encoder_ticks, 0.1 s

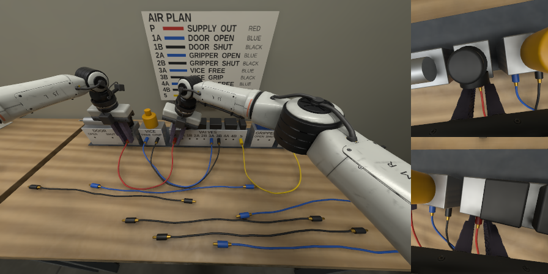R joints 91 -8 -94 43 -78 68 -128, 588 129 57, 12 34 -93, -2 -94 -34, 19. L joints 97 43 -99 70 -88 83 -156, 594 334 60, 11 2 -99, -3 -100 -3, 19. Torso joints 327. Base. Head 0 41. Camera 154 0 454, 75 0 -66, 0 -100 0
3088,1959,976,2543,1155,2826,595,19,3147,2543,927,2841,1047,2992,272,19,327,0,0,2048,2046,2515

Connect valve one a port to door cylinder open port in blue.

3105,1974,982,2567,1159,2838,605,19,3162,2543,932,2844,1052,3010,275,19,327,0,0,2048,2046,2515
